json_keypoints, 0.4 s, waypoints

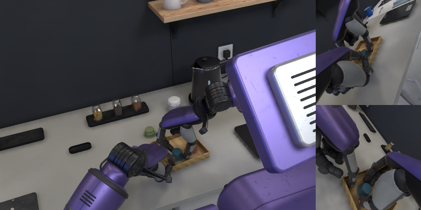R 727 133 33, 2 4 -100, 74 67 4, 50, tips 26 42 218, 41 118 220, 11 118 219, -17 71 106, -38 71 95. L 609 255 8, 7 -5 -100, -80 59 -9, 0, tips 57 -137 165, 51 -192 212, 9 -70 112, -18 -66 102, -39 -66 96. Camera -354 505 1069, 79 -23 -57, -32 -94 -7
{"right": {"points": [724.8, 128.6, 152.6, 701.5, 109.3, 31.3, 753.3, 156.6, 34.2], "thumb": [25.7, 41.6, 217.8], "index": [41.2, 118.3, 219.6], "middle": [11.2, 117.6, 218.8], "ring": [-17.1, 71.4, 105.9], "little": [-38.5, 71.2, 95.0]}, "left": {"points": [600.2, 261.0, 127.5, 600.5, 260.6, 7.0, 616.5, 248.7, 8.8], "thumb": [57.0, -136.6, 165.2], "index": [50.6, -192.3, 212.1], "middle": [9.3, -70.4, 111.6], "ring": [-17.5, -65.9, 102.4], "little": [-38.7, -66.1, 95.8]}}

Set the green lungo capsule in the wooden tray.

{"right": {"points": [759.9, 139.5, 206.4, 739.7, 119.1, 85.2, 784.6, 168.1, 87.7], "thumb": [26.4, 45.9, 218.1], "index": [41.1, 119.2, 219.6], "middle": [11.1, 117.8, 218.8], "ring": [-17.1, 70.5, 115.5], "little": [-37.0, 67.3, 103.3]}, "left": {"points": [602.7, 259.1, 120.6, 598.9, 263.0, 0.3, 615.0, 251.0, 1.1], "thumb": [57.2, -137.0, 164.9], "index": [49.3, -185.4, 215.1], "middle": [9.3, -70.2, 111.4], "ring": [-17.6, -65.9, 102.3], "little": [-38.3, -66.1, 95.7]}}
